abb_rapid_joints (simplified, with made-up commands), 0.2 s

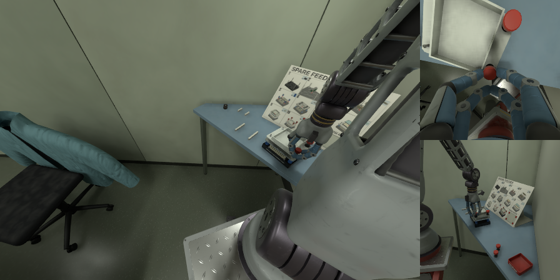R joints 49 7 139 0 34 93, 521 -252 110, 0 0 -100, -78 -62 0, 18, tips 17 -17 145, 18 17 146, -18 5 146, -18 -4 146. Torso joints 355. Base. Camera 307 165 527, 66 -21 -73, -30 -95 0
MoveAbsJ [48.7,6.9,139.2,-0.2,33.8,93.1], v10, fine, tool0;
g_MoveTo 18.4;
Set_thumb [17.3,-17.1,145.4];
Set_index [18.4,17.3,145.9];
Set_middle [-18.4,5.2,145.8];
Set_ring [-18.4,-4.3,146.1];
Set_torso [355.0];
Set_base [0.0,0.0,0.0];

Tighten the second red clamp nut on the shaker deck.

MoveAbsJ [48.2,6.7,139.3,-0.2,34.0,103.0], v20, fine, tool0;
g_MoveTo 3.2;
Set_thumb [18.2,4.2,135.1];
Set_index [18.4,-14.8,129.3];
Set_middle [-18.4,-25.8,124.8];
Set_ring [-18.4,27.2,124.3];
